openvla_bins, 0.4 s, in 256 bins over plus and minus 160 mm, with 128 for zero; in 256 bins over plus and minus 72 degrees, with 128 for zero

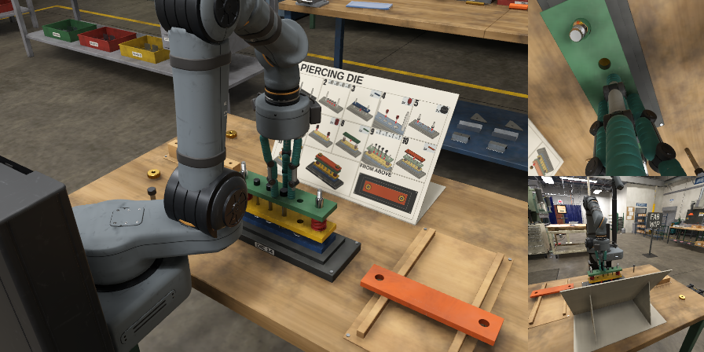R 41 26 994, 4 84 54, -26 53 -81, 24. Base. Camera 686, -3 -85 -53

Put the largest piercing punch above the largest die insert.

115 110 118 128 129 129 60 128 128 128
